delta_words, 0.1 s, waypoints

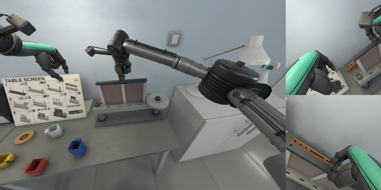R -108 256 455, 0 100 1, -14 -1 99, 8, tips 15 34 123, 24 57 125, 6 58 124, -11 43 56, -21 42 51. L -309 169 341, 8 98 17, 4 17 -98, 17, tips 15 -24 125, 15 -69 126, 6 -44 75, -10 -40 66, -21 -39 60. Base. Head -8 30. Camera 552, 1 62 79, 100 -2 0

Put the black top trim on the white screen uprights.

R right 0 tipaway 0 close 8t501510496i499495498m500496499r501499500l500500500 L up 1 near 1 tipaway 0 close 1t500500500i500501500m500500500r500500500l500500499 B500500500
